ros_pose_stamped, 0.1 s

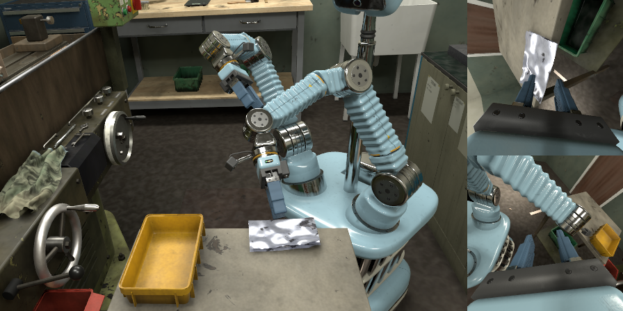R 345 -106 946, 12 83 -54, 83 21 51, 46. L 508 141 799, 39 69 -61, -41 -47 -79, 40. Camera 1044 634 1372, -55 -66 -50, -75 66 -5
right_pose: {position: {x: 0.3449, y: -0.1059, z: 0.9463}, orientation: {x: -0.444, y: -0.757, z: -0.444, w: 0.181}}
right_gripper: {position: 0.0460}
left_pose: {position: {x: 0.5076, y: 0.1413, z: 0.7989}, orientation: {x: -0.852, y: 0.283, z: -0.086, w: 0.433}}
left_gripper: {position: 0.0397}

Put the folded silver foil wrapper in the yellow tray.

right_pose: {position: {x: 0.3421, y: -0.1096, z: 0.9483}, orientation: {x: -0.436, y: -0.766, z: -0.437, w: 0.181}}
left_pose: {position: {x: 0.5189, y: 0.1542, z: 0.7914}, orientation: {x: -0.852, y: 0.284, z: -0.085, w: 0.432}}
